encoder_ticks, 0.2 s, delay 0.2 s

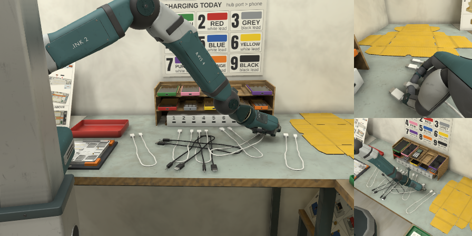R joints 74 55 87 -16 56, 299 -693 832, 60 -29 -74, -43 -90 0, 1, tips 18 35 106, 19 57 109, 6 44 65. Torso joints 585. Base. Camera -589 -264 1178, 95 -14 -29, -15 -99 -3
2887,2674,3037,1868,2687,1,18,35,106,19,57,109,6,44,65,585,0,0,2048

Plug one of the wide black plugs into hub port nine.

2908,2643,3006,1982,2610,0,20,54,94,23,37,95,6,44,63,585,0,0,2048
